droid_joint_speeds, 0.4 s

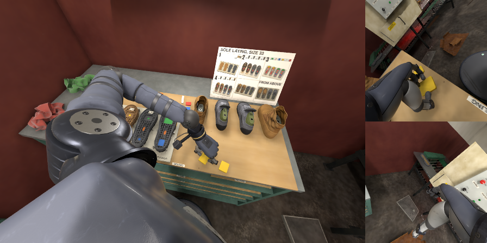R joints 71 91 -46 127 73 -91 57, 423 -421 364, 0 0 -100, 91 -42 0, 96, tips 15 -12 123, 21 106 124, 4 106 125, -13 107 122, -28 104 102. L joints 57 63 -94 124 73 -37 -25, 339 144 45, 0 0 -100, -14 99 0, 20, tips 17 -22 107, 17 -70 108, 6 -45 65, -10 -42 58, -22 -41 52. Torso joints 799. Base. Head 45 53. Camera 103 52 641, 42 42 -80, 70 -71 0

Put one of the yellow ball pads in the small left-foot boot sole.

[0.00, 0.00, 0.00, 0.01, 0.00, -0.01, 0.01, 0.00, 0.000, 0.000, 0.000, 0.000, 0.000, 0.000, 0.000, 0.000, 0.000, 0.000, 0.000, 0.000, 0.000, 0.000, 0.000, 0.05, 0.29, 0.08, 0.19, 0.11, -0.01, 0.01, 0.95, 0.000, 0.000, 0.000, 0.000, 0.000, 0.000, 0.000, 0.000, 0.000, 0.000, 0.000, 0.000, 0.000, 0.000, 0.000, 0.000, 0.000, 0.000, 0.000, 0.00, 0.00]
